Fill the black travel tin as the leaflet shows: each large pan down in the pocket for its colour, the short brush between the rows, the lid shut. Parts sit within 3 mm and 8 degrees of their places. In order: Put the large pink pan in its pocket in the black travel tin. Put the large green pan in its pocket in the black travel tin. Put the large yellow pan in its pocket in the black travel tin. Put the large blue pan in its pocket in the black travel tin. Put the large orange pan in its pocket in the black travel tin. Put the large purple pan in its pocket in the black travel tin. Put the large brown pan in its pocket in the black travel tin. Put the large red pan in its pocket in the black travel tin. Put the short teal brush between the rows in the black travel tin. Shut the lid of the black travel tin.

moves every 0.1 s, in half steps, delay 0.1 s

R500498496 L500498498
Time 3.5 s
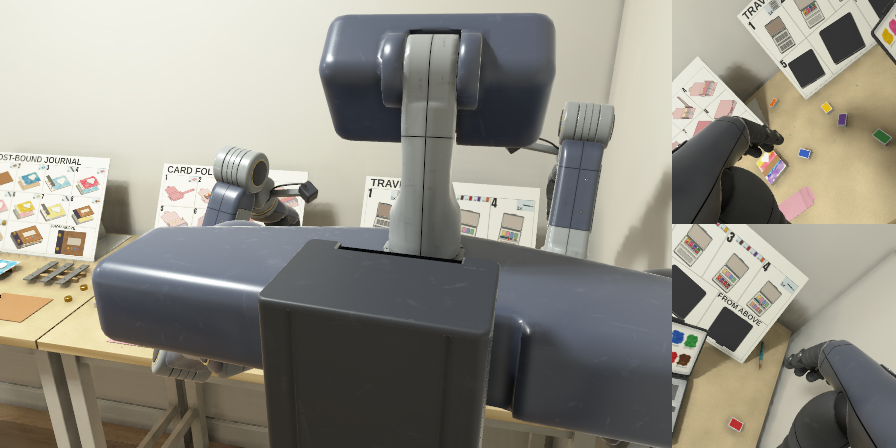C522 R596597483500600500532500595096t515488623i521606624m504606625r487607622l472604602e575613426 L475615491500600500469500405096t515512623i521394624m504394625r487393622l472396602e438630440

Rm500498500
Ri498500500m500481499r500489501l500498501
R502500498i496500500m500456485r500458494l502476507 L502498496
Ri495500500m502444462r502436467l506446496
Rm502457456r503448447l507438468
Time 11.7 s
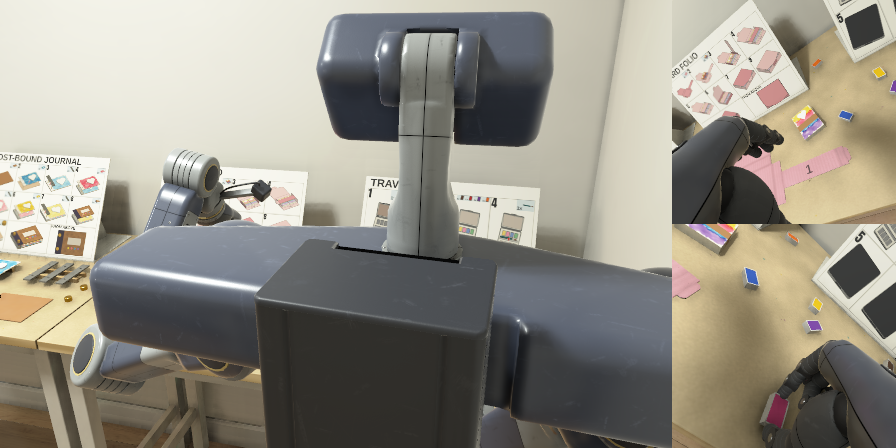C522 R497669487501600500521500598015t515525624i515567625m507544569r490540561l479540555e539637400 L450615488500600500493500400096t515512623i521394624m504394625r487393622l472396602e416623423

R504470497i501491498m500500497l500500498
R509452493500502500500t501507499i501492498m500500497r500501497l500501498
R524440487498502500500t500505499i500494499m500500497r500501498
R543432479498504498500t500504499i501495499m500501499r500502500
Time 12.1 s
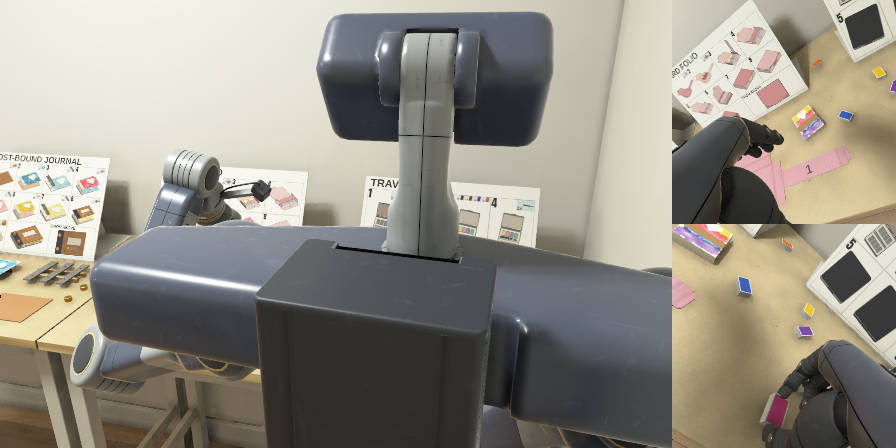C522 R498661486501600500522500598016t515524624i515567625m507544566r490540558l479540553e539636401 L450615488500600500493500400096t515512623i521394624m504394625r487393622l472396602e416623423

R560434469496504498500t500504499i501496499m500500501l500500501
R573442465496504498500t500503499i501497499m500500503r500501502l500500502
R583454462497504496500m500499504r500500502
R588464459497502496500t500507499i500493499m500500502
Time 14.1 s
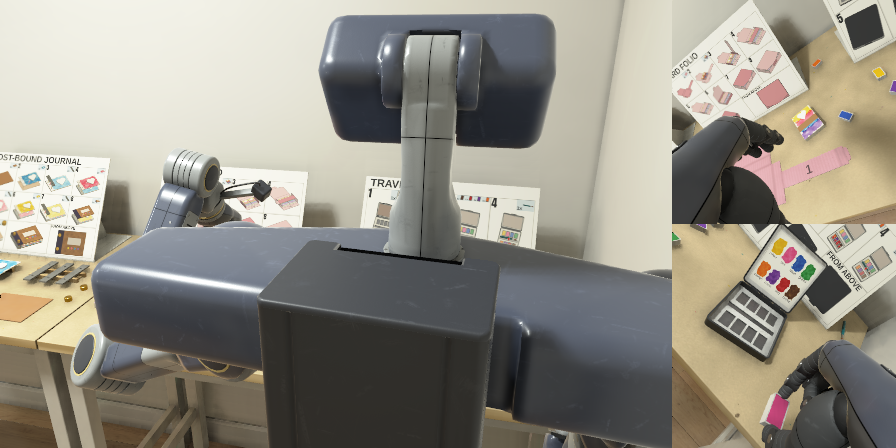C522 R586647450501600500496500600017t515524624i515567625m507544566r490542558l478541553e571657383 L450615488500600500493500400096t515512623i521394624m504394625r487393622l472396602e416623423

R517498492t501513497r500501498l500501498
R507498495m500500498
Ri502487497
Rr500501499
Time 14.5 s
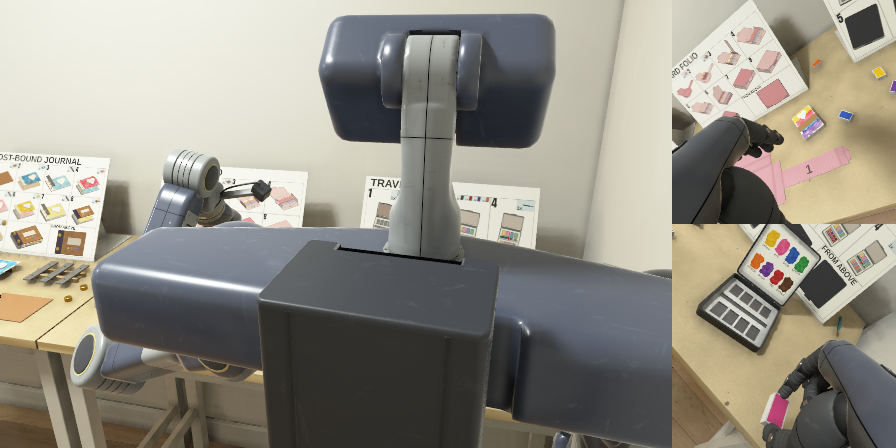C522 R589647450500600500496500600016t515525624i515567625m507544564r490543557l478542551e571657383 L450615488500600500493500400096t515512623i521394624m504394625r487393622l472396602e416623423

hold
hold
Rt501510498i501489497m500501499
R500500498t501509498i501490497
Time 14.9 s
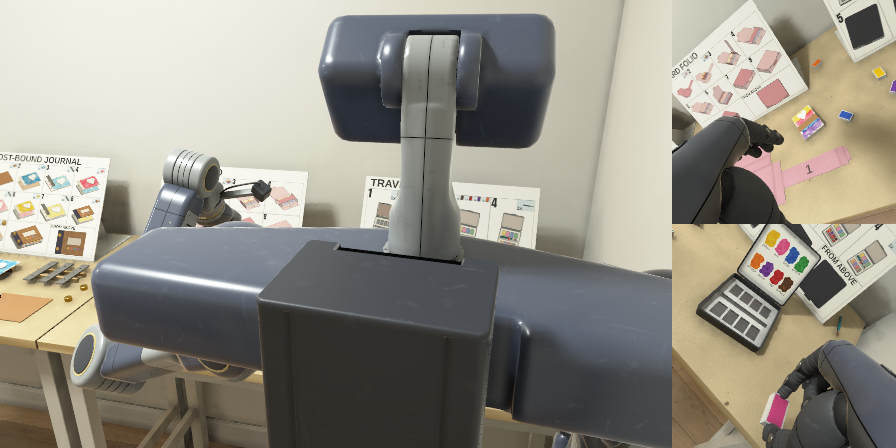C522 R589647450500600500496500600016t515525624i515567625m507545563r490543556l478542551e571657383 L450615488500600500493500400096t515512623i521394624m504394625r487393622l472396602e416623423

Ri501491498
Rt501509499
hold
hold
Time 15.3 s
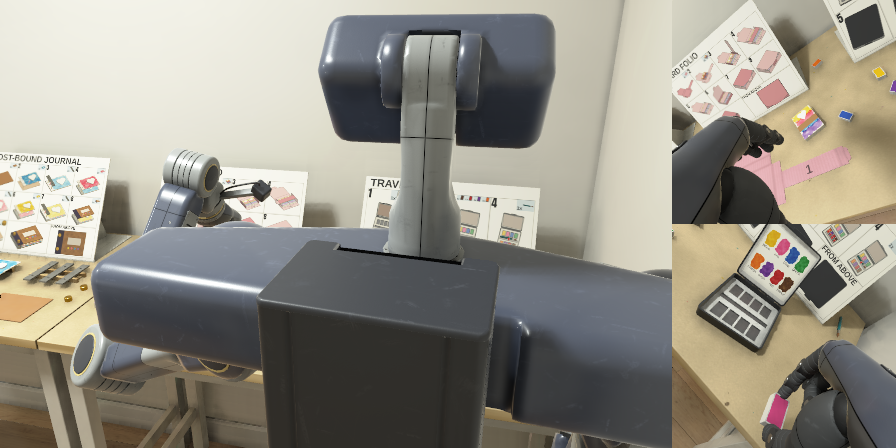C522 R589647450500600500496500600017t515524624i515567625m507545563r490543556l478542551e571657383 L450615488500600500493500400096t515512623i521394624m504394625r487393622l472396602e416623423

Rt501507498i501492498
Rt500506499i500494499m500499501r500499501l500500501 B501504499
Rt500504499i500496499m500499503r500499502l501499502 B502510498
Rm499499504r500498503 B503517496
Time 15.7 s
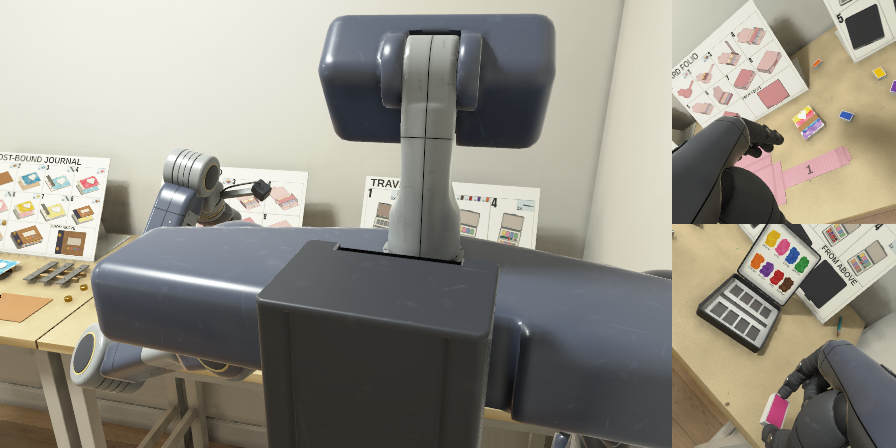C522 R588647450500600500496500600017t515524624i515567625m507545564r490543557l478542552e570657384 L449615489500600500493500400096t515512623i521394624m504394625r487393622l472396602e415623425

Rt500504499m499499504l501499502 B505524494
Rr500499502l500499502 B506530493
Rt500506499i501494499m500500502 B507536491
Rt500508498i501492498m500501500 B509542490
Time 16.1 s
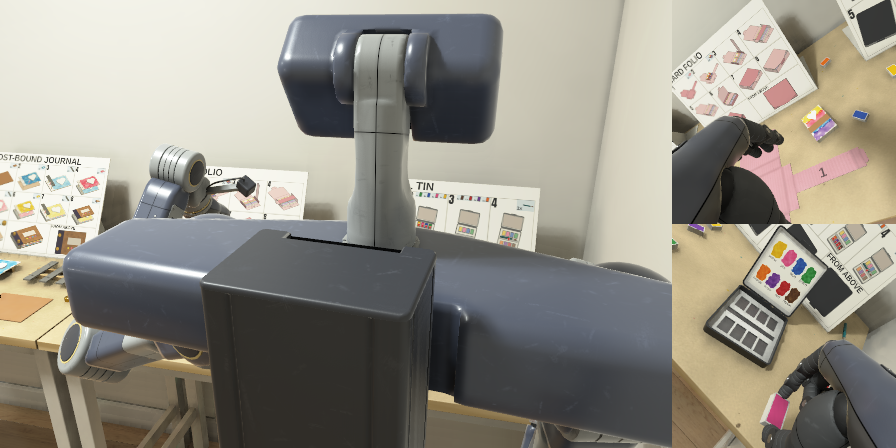C522 R579647455500600500498500600016t515524624i515567625m506543567r490541560l478540554e559657389 L440615497500600500491500400096t515512623i521394624m504394625r487393622l472396602e405623433

Rt500510498i501490498m500501498r499501498l500501498 L498498498 B510547489
Rm500500497 B510552487
Rm500500497r500501497 B511556486
Ri502490498m500501498r500501498l500501498 B512559486
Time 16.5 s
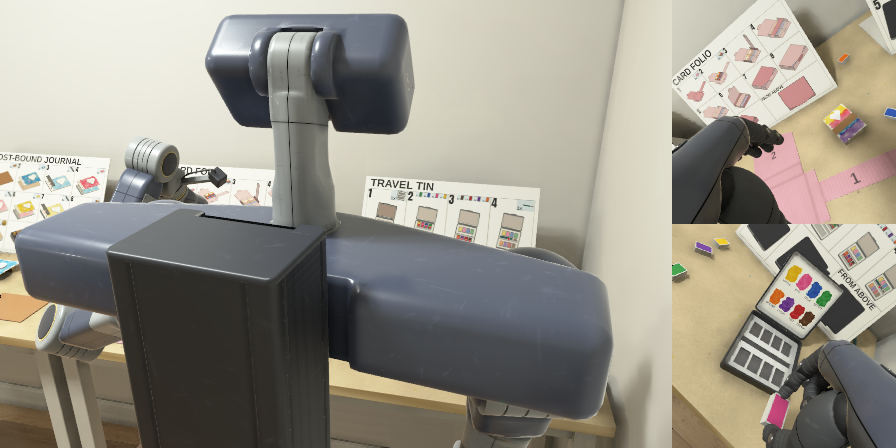C522 R563647464500600500502500600016t515525624i515567625m506544565r490542558l478541553e540657399 L426615511500600500487500401096t515512623i521394624m504394625r487393622l472396602e388623449

Rt501508499i502492498r500501498 B513562485
Rt500506499i501493498 B514564484
Rt501505499i501494498m500500501r500500501l501500501 B514566484
Ri500495499m500499502r500499502l501499502 B514566484
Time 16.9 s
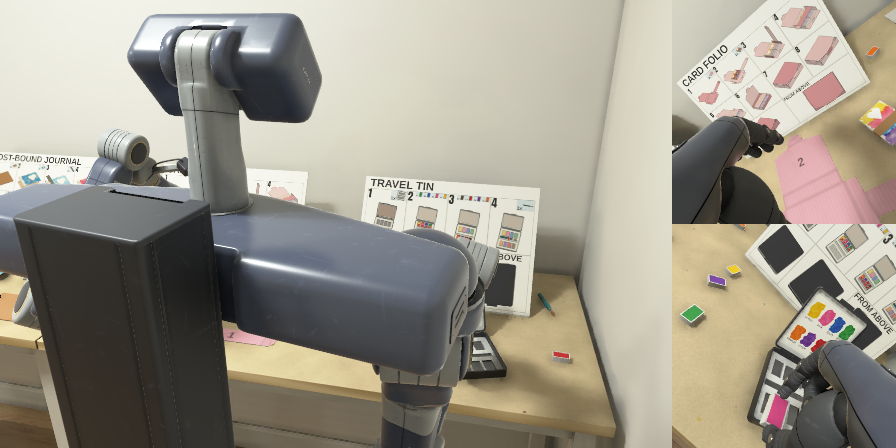C522 R543647477500600500507500600017t515524624i515567625m506545564r490543556l478542551e518657413 L409615530500600500482500402096t515512623i521394624m504394625r487393622l472396602e368623470

Rt501506499 B513566484
Rt501510498i501491498 B513565485
Rt501511498i502489498m500500499r500501499l500500499 B513563485
Rt500510498i501490498m500501498r500501498l500501499 B513561485
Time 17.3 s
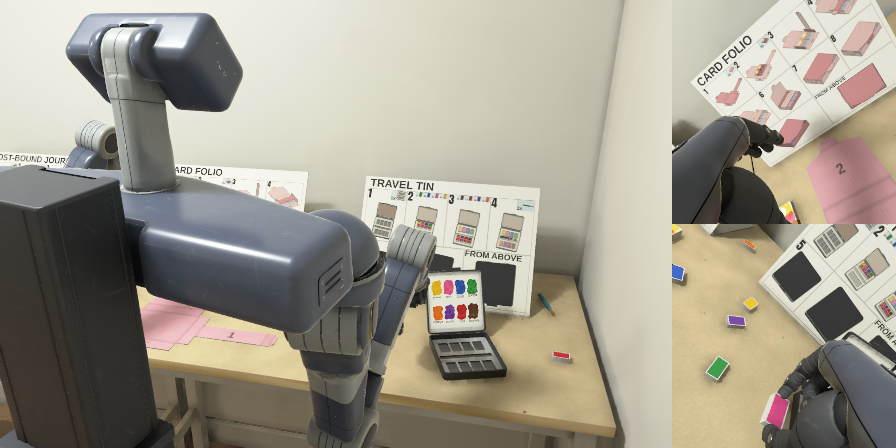C522 R523647491500600500512500599016t515525624i515567625m506544565r490542558l479541553e495657428 L392615550500600500477500403096t515512623i521394624m504394625r487393622l472396602e349623492

Rt500509498i501491498l500501498 B512558486
Rt500507499i500492498 B511554487
Rt501505499i501494498m500500501r500500501l501500500 B510549488
Rt501504499i501495499m500499502r500499502l501499502 B509545489
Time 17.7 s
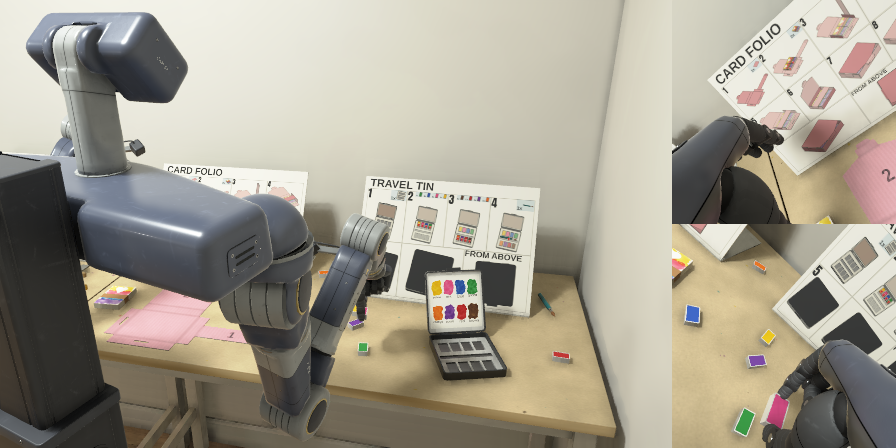C522 R508647503500600500516500599017t515524624i515567625m506545563r490543557l478542551e477657441 L379615568500600500473500404096t515512623i521394624m504394625r487393622l472396602e333623512

Rt501503499i501497499m500499504r500499503l501499503 B508540490
Rt500506499i501495499m500499504r500499503l500499503 B507534492
Rt500509498i501491498m500500502r500500501l500500501 B506527494
Rt500513497i501488497m500501499r500500498l500500499 B504520495
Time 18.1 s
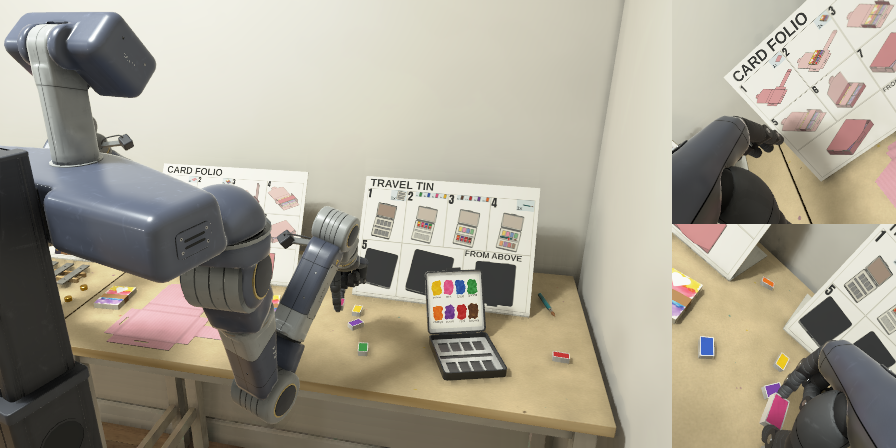C522 R498647511500600500518500598016t515524624i515567625m506544567r490542560l479540554e466657450 L370615580500600500471500404096t515512623i521394624m504394625r487393622l472396602e324623524

Rt501513497i502487496m500500497l500501498 B503514496
Ri502487497m500500497r500501497 B501507498
Rt501512498i502488497m500501497l500501498
Rt501513497i501488497
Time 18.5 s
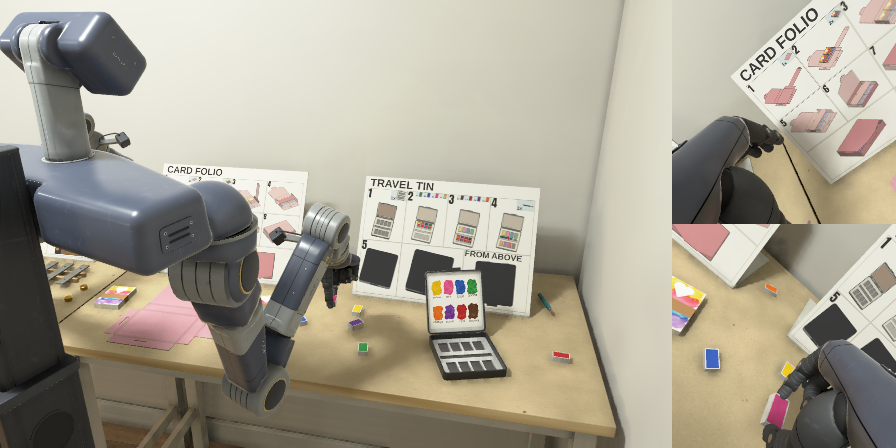C522 R496647513500600500519500598016t515525624i516567625m506544564r490543557l478542552e463657452 L369615582500600500470500405096t515512623i521394624m504394625r487393622l472396602e322623527

hold
Rt501511498i501489497r499501499
Rt501510498i501490498
Rt501509498i501491498
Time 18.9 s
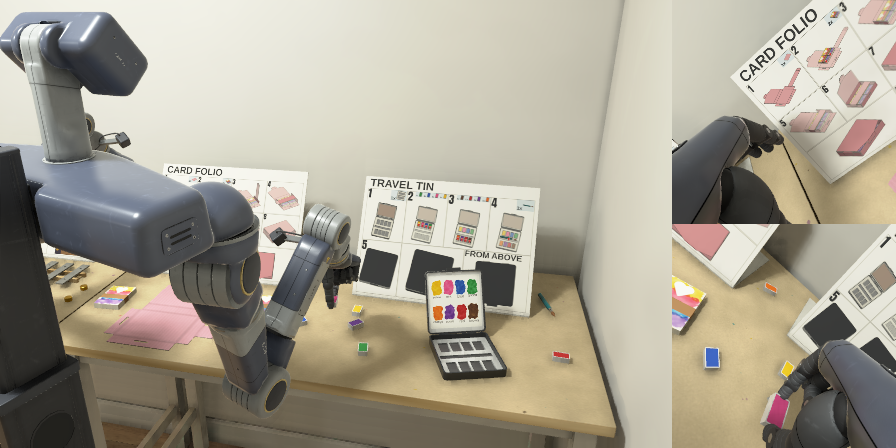C522 R496647513500600500519500598016t515524624i515567625m506545563r490543556l478542551e463657452 L369615582500600500470500405096t515512623i521394624m504394625r487393622l472396602e322623527

Rt501508498i501492498
Rt501507499i501493499m500500501r500499500
Rt501506499i501494499m500499502r500499501l501499501
Rr500499502l501499502
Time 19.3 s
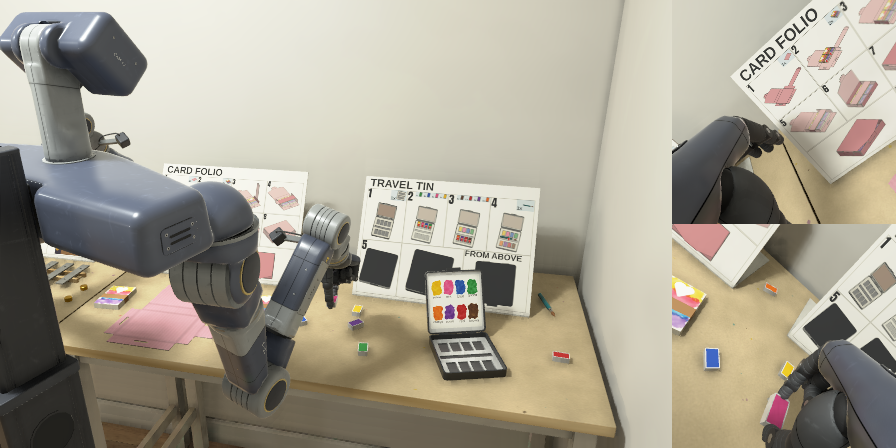C522 R496647513500600500519500598017t515524624i515567626m506545564r490543556l478542551e463657452 L369615582500600500470500405096t515512623i521394624m504394625r487393622l472396602e322623527

R506500497t500505499m500499502
R515502494t500504500i501495499m500500502r500499502l500500502
R530508490502494500500t500503500i501496499m500500503r500499502l500499502
R545516481502488500500m500500503r500499503
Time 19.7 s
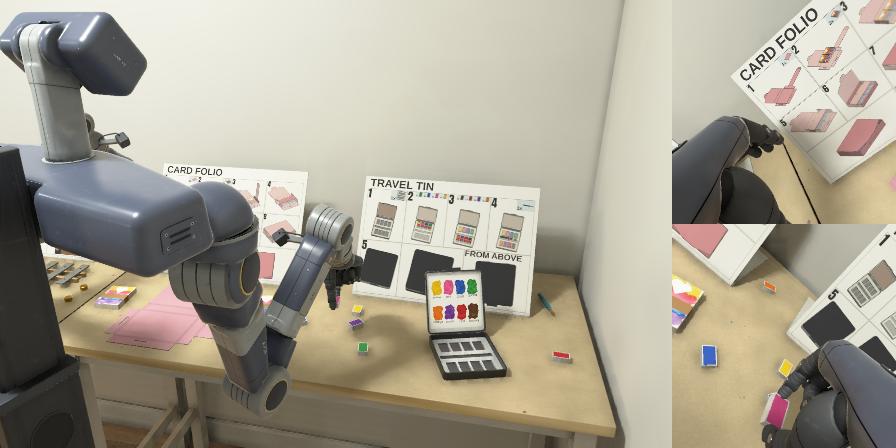C522 R499648512500600500517500598017t515524625i515567626m506544566r490541559l478541554e464657452 L369615582500600500470500405096t515512623i521394624m504394625r487393622l472396602e322623527

R562520471504480500500t500503499i500497499m500500503l501499502
R577520461504472502500i500498499m500500503r500500502l501500502
R588518459504468502500m500500503r500500502
R595516461506468503500t500506499i500494499m500500501
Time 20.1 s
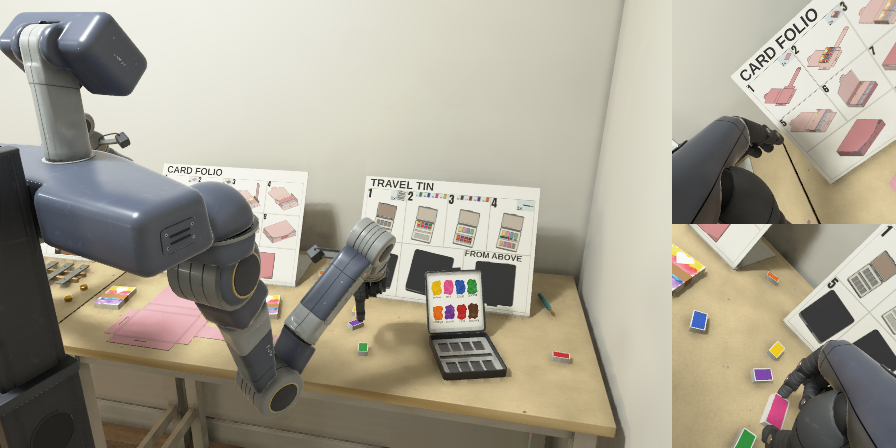C522 R515653505499600503498497600017t515524624i515568625m507544570r490541562l479540556e472655453 L369615582500600500470500405096t515512623i521394624m504394625r487393622l472396602e322623527

R599512466506472501500t501510498i501489498m500500499r500500499l500500499
R600508470504480499500t501515497i502484496m500500497r500500497l500500498
R601504478504488499500t501515497m500500497
R600504486504496499500t501513497i502487497m500500497r500501497l501501498
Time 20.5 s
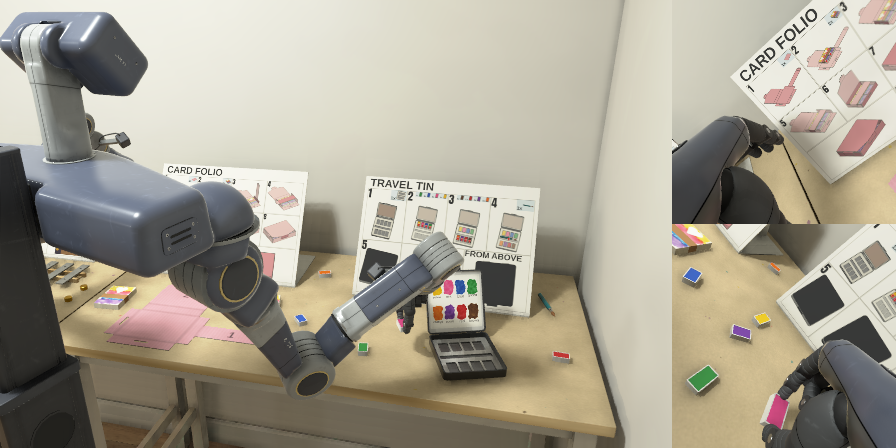C522 R538655499497600506482493598015t515525624i515566625m507544568r490541560l478540555e487648457 L369615582500600500470500405096t515512623i521394624m504394625r487393622l472396602e322623527

R593508495504506499500t501511498i502490498m500500497r500501497l501501498
R586514505504512497500t500508498i501492498m500500497l500501498
R570520507504514497500t501506499i501494499m500501498
R550526506504514497500t500504499i500495499m500501501r500500501
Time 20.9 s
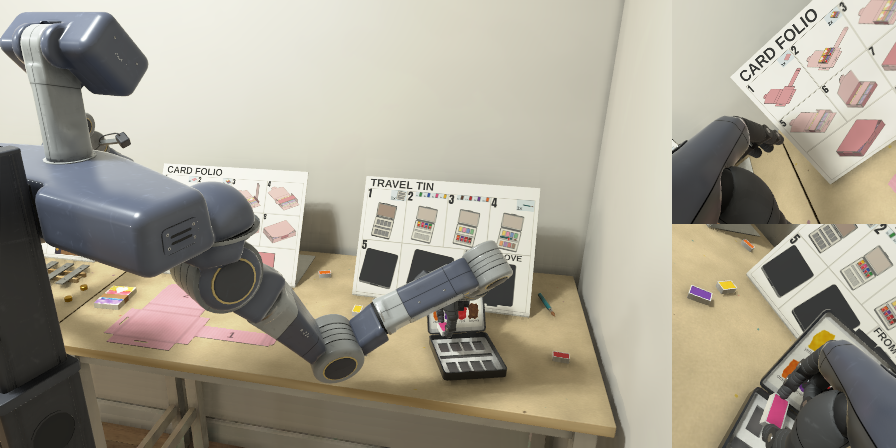C522 R556658500498600509488490599016t515524624i515567626m507544564r490542557l478541552e498641457 L369615582500600500470500405096t515512623i521394624m504394625r487393622l472396602e322623527

R528528505502512496500t500504499i500497499m500500503r500500502l501499502
R512524503t500503500m500499504r500499503l501499503
R502516500t500502500i500497499m500499504r500499503l501499503
R500506498502502500500t501505499i501495499
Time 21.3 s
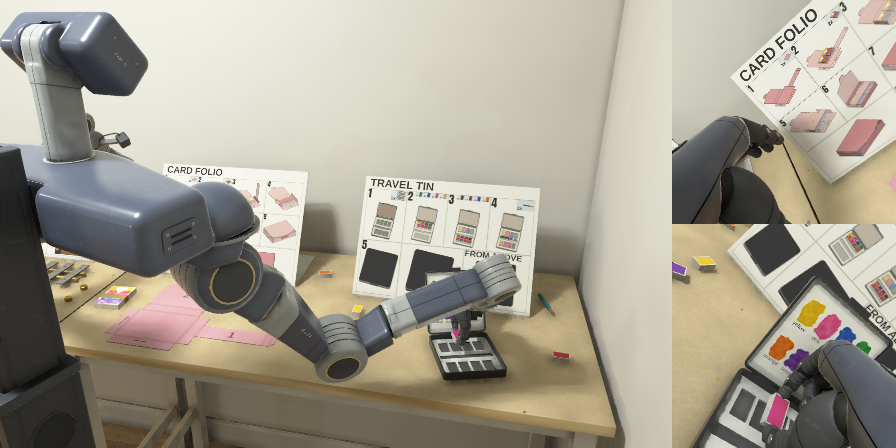C522 R561663501500599510493490599017t515523625i515567625m507543568r490541560l479540555e498642456 L369615582500600500470500405096t515512623i521394624m504394625r487393622l472396602e322623527

Rt501508499i501493499m500501500
Rr500501499l500501499
Ri501492498m500501498r500501498l500501498
Rt500506498i501493498m500500498
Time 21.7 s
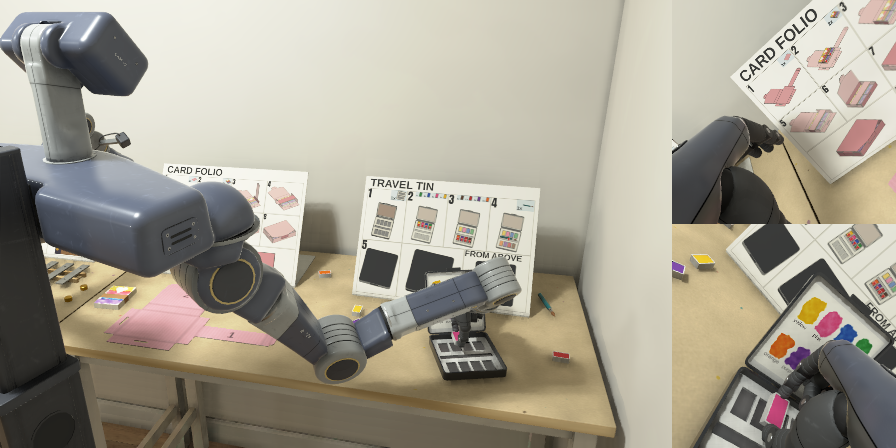C522 R561664501499599511493489599016t515524625i515567626m507544568r490542560l479541554e497642456 L369615582500600500470500405096t515512623i521394624m504394625r487393622l472396602e322623527

R498500500t500504499i501495499m500500499
R496506501t500503499i500497499m500500501r500500501l500500501
R494512503498500500500t500506499i500495499l500499502
R496514501t501508498i501493498m500500501l500500501
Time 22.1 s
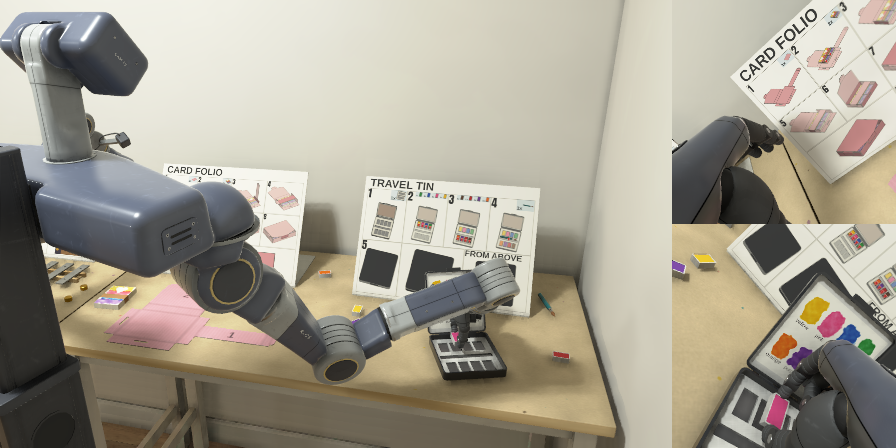C522 R560665501500599511493489599017t515524624i515567625m507544567r490542560l478540555e496643456 L369615582500600500470500405096t515512623i521394624m504394625r487393622l472396602e322623527

R498514500t500510498i501491498m500500498r500500498l500500499
R498510500i502490498m500500497l501501498
R500506498t501511498i502489498l501501498
Ri502488497m500501497r500501497l500501498
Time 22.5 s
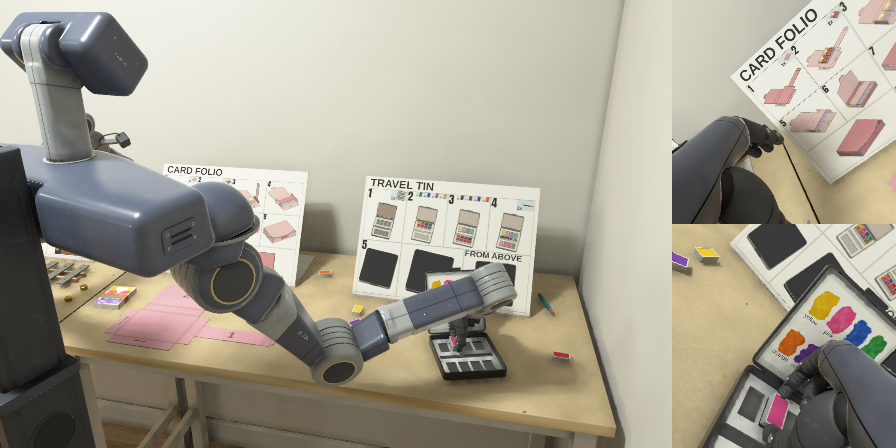C522 R560667502500599510493490599016t515525624i515567625m507544565r490542559l479541553e496643456 L369615582500600500470500405096t515512623i521394624m504394625r487393622l472396602e322623527

Ri501489497
Rt501509498i501491497l500500498
Rt501507498i501493498l500500499
Rt501507499i501494499m500500501r499500500
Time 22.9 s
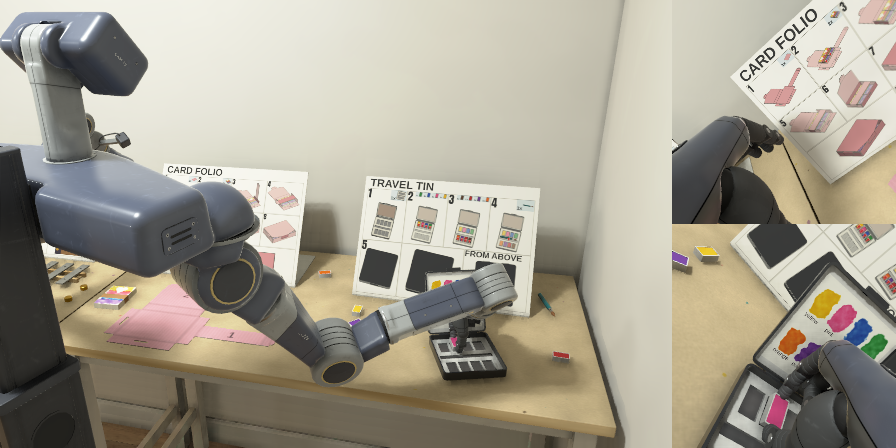C522 R560668501500599510493490599017t515524624i515567625m507545563r490543556l478541551e496643456 L369615582500600500470500405096t515512623i521394624m504394625r487393622l472396602e322623527

Rt501508499i501492499r499500501l500500501
Rt501513497i501488497
Rl501500500
R499500496500502500500t500510498i501490497m500500499r500501499
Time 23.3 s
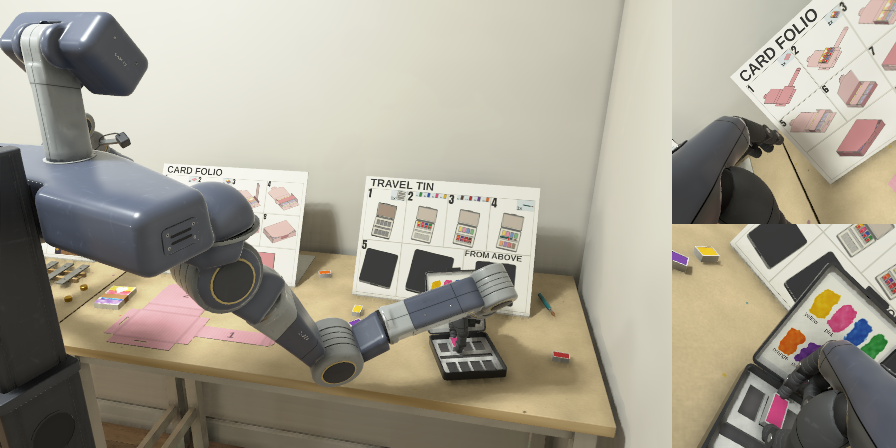C522 R560668501500599510493490599016t515525624i515567625m507545564r489543557l478541552e496643456 L369615582500600500470500405096t515512623i521394624m504394625r487393622l472396602e322623527

Rt500507499i501493498r500500499
R498498498t500505499i501494499m500499501r501500500l500500501
Rr500499501
Rm500499503r500499502l500499502
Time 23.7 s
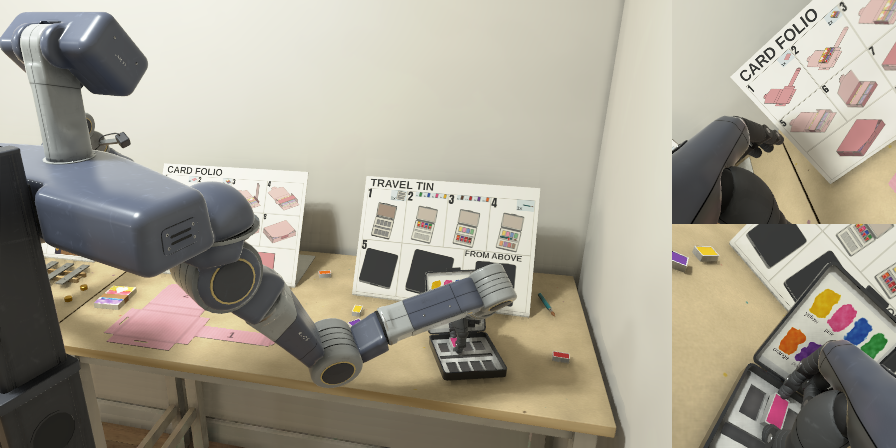C522 R560668501500599510494490599017t515524624i515567626m507544564r490542557l478541552e496644456 L369615582500600500470500405096t515512623i521394624m504394625r487393622l472396602e322623527

Rt500504499i500496499m500500501r500500501
Rt500501500i500499500m500500499r500500499l500500499
Rt500499500i500501500
Rt500498500i500502500
Rt500497500i500504500
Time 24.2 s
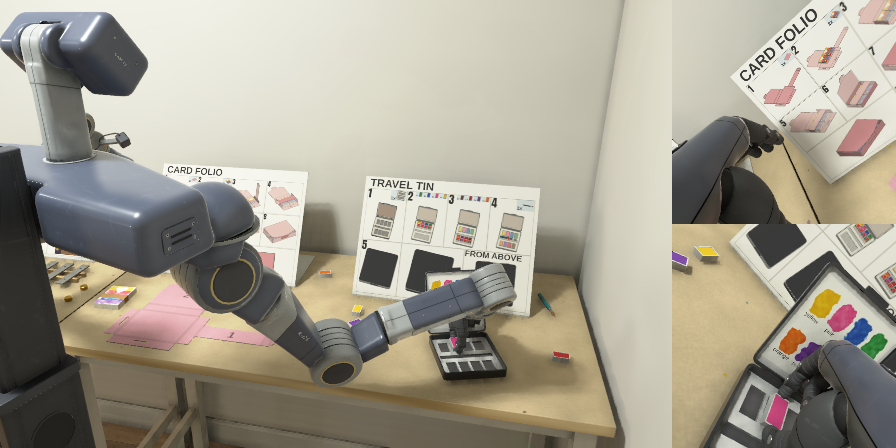C522 R560668501500599510494490599018t515523624i515568626m507544564r490542557l478541552e496644456 L369615582500600500470500405096t515512623i521394624m504394625r487393622l472396602e322623527

Rt500496500i500505500l500500501
Rt500497500i500505500m500500505r500499504l501499504
Rm499500506l501499503
Ri500504500m499499507l501497504
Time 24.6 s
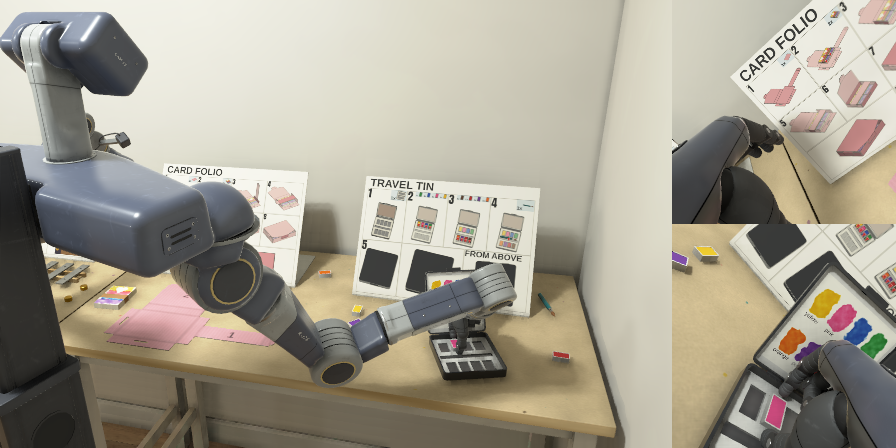C522 R560667501500599510494490599023t515519624i515571625m507544566r490541559l478541554e496644456 L369615582500600500470500405096t515512623i521394624m504394625r487393622l472396602e322623527

Ri500504500m499500506r500498503l501499503
Ri500505500m500499503r500498503l501499503
R498496500m500500502r500499503
R498492500m500500501r500500502l500500502e499496508
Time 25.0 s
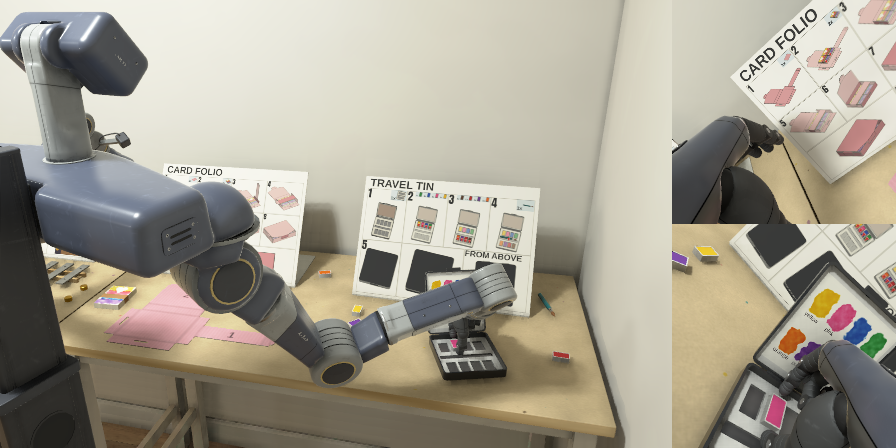C522 R560667501500599510494490599024t515519624i515573625m506543573r490539563l479539558e496643456 L369615582500600500470500405096t515512623i521394624m504394625r487393622l472396602e322623527

R498484500m500501501e501494510
R496476500i499504500r500501502
R490460499i499500500
R476448497500502500500i500498500
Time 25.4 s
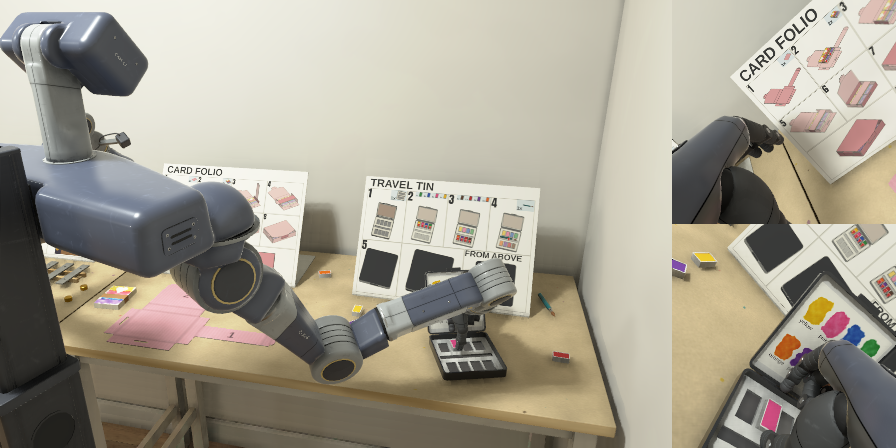C522 R559663501500599510494490599027t515519624i515577625m506544574r490540565l479539559e496642457 L369615582500600500470500405096t515512623i521394624m504394625r487393622l472396602e322623527

R448450498498506500500
R422458498494508499500
R405472498494510501500
R395486499494510501500i500499500
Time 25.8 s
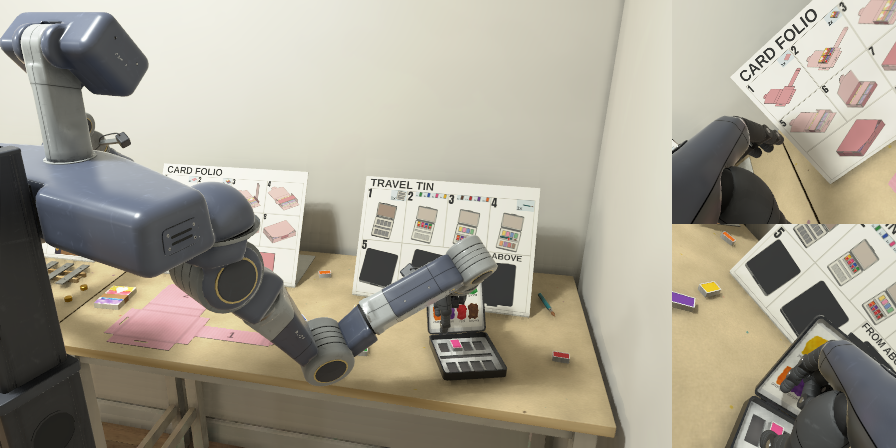C522 R546653501501600508499492600026t515519624i515575625m506544574r490540566l479539559e487647458 L369615582500600500470500405096t515512623i521394624m504394625r487393622l472396602e322623527

R391496499494510501500
R393504499494510501500
R402514498494510501500
R416522498494508503500
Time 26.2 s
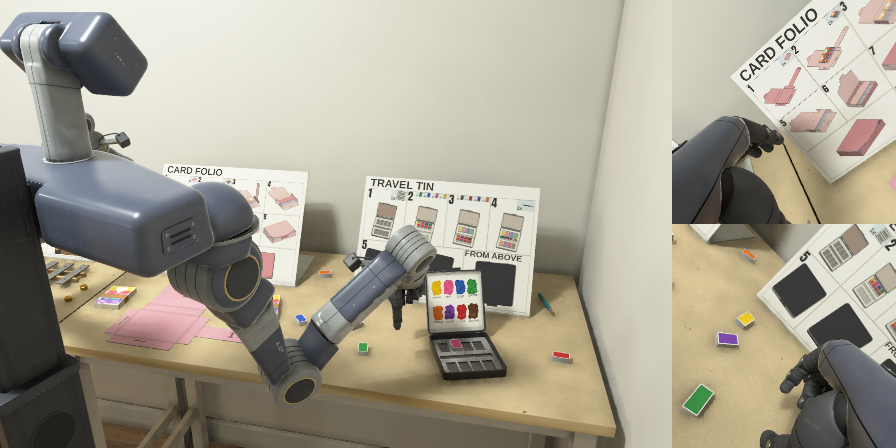C522 R523653501502600503507497600026t515519624i515575625m506544574r490540566l479539559e472656451 L369615582500600500470500405096t515512623i521394624m504394625r487393622l472396602e322623527

R442534499496506503500
R466540500498504502500
R484536500
R494524499500500500500
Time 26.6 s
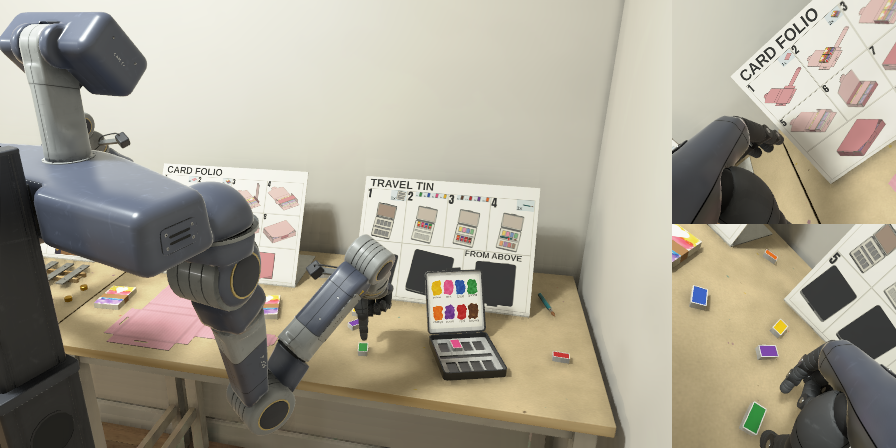C522 R511660501501600500511500599025t515519624i515575625m506544574r490540566l479539559e464660442 L369615582500600500470500405096t515512623i521394624m504394625r487393622l472396602e322623527

R498512498
hold
hold
R502500498t500499500i500501500
R504508497t500498500i500502500
